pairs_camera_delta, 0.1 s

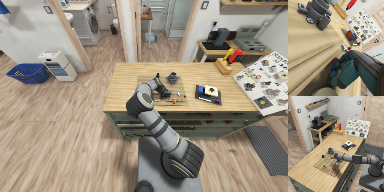R 177 7 838, 0 60 80, 99 -11 8, 7, tips 14 24 91, 15 52 91, 5 36 63. Base. Head 0 53. Camera 678, 0 -60 -80

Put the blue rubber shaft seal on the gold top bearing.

position x=+0 y=+0 z=+0 rotation rx=-0.1 ry=+0.0 rz=+0.0 grip=-4 thumb thumb_x=+1 thumb_y=+3 thumb_z=-2 index index_x=+0 index_y=-2 index_z=-1 middle middle_x=+0 middle_y=+0 middle_z=-2 | head pan=+0.1 tilt=+0.0
